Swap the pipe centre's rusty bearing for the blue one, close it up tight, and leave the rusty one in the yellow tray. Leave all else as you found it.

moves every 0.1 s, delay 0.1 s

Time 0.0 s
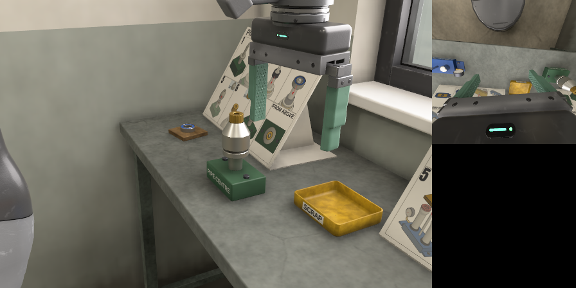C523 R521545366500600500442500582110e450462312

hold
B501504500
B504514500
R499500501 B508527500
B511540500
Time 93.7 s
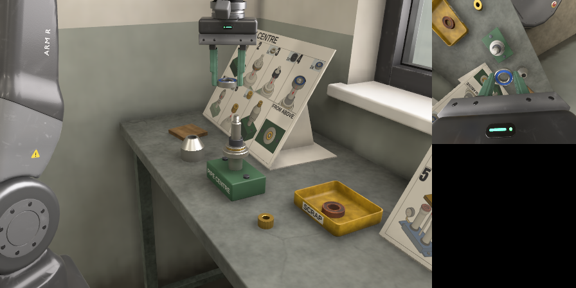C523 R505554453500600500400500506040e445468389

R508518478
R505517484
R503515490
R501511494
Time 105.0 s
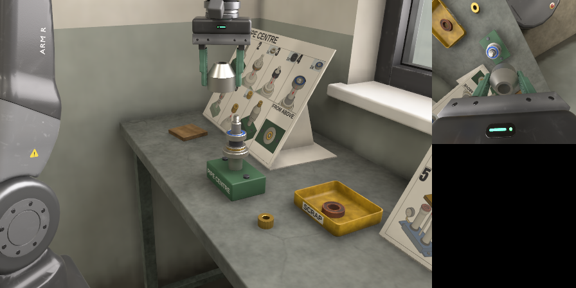C523 R503554452500600500400500506058e444467387

R512512482
R508513488
R504511493
R502507496
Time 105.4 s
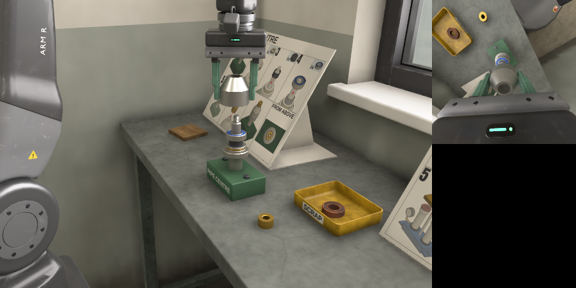C523 R508559444500600500400500506058e445467385

R500503497
R500501498
hold
R500499499
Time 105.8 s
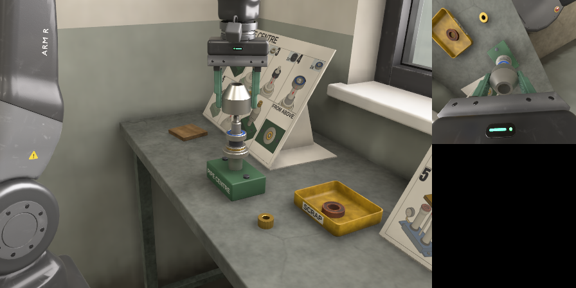C523 R509562443500600500400500506058e446467386

hold
hold
hold
R499500499
R499503498
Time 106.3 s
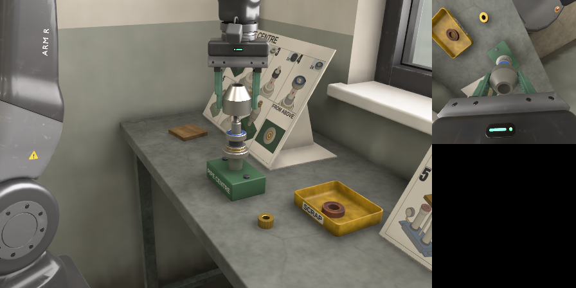C523 R509562443500600500400500506058e446467386

R498506498
R498508498
R499510498
R500510499
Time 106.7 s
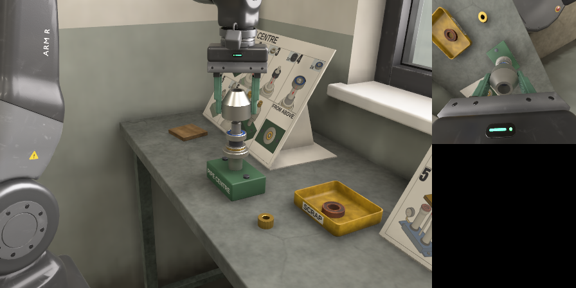C523 R509565443500600500400500506058e447467387

R500510499
R500509499
R499505499
R499502499
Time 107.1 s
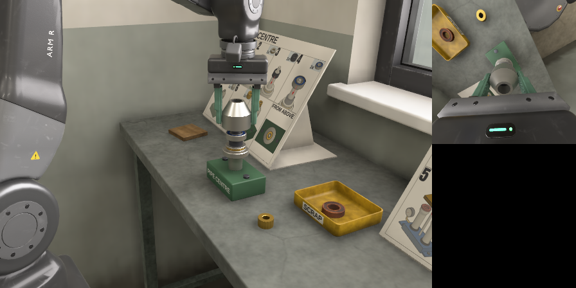C523 R509571443500600500400500506058e448468388

R499500499
R499500499
hold
R499499500
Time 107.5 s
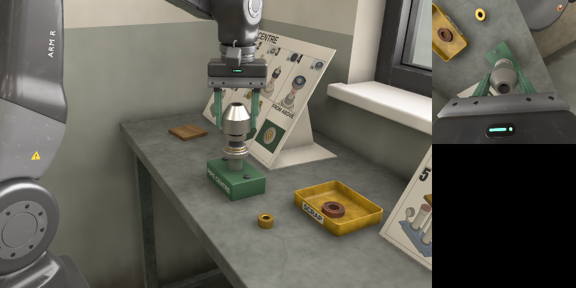C523 R509572443500600500400500506058e449468389

hold
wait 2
R500498499
R500499499
R500500499
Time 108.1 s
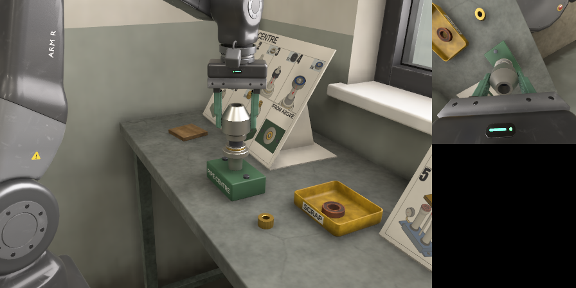C523 R509572443500600500400500506058e449468389

R499501499
R499501499
R499501499
R499501499
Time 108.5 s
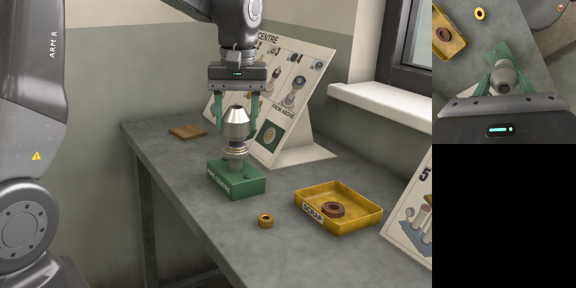C523 R509574443500600500400500506058e449469390

R499501499
hold
hold
hold
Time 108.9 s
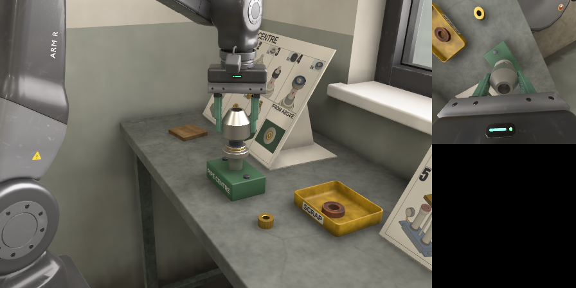C523 R509575443500600500400500506058e449469390

R500499499
R500501499
R499502499
R499501499
R499501499
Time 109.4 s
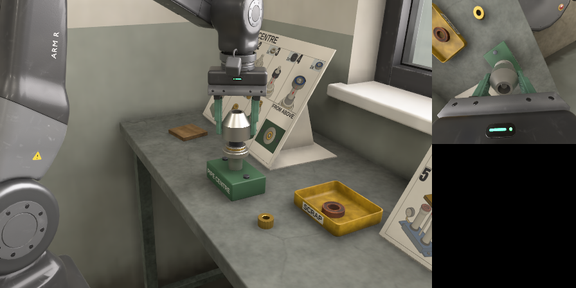C523 R509576443500600500400500506058e450469391

R499502499
R499503499
R500504499
R500504499
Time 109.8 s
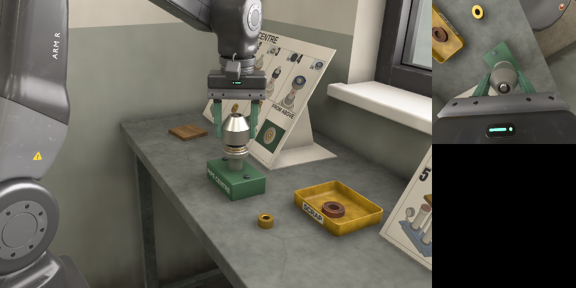C523 R509578443500600500400500506058e450469391

R499504499
R499503499
R499502499
R499501499
